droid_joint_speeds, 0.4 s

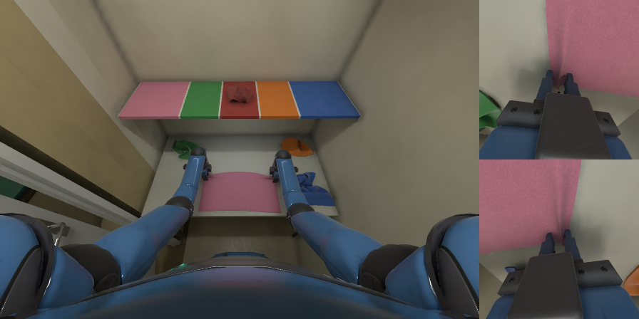R joints 0 24 59 0 -84 -90, 575 -214 836, 0 0 -100, 100 0 0, 23. L joints -1 28 53 0 -81 -89, 591 208 836, 0 0 -100, -100 0 0, 26. Torso joints 781. Base. Head 0 54. Camera 102 0 1697, 58 0 -81, 0 -100 0

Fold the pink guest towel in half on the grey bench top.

[-0.01, -0.07, 0.12, -0.01, -0.04, 0.01, 0.89, 0.00, -0.09, 0.15, 0.00, -0.04, 0.00, 0.90, 0.000, 0.000, 0.000, 0.000, 0.00, 0.00]
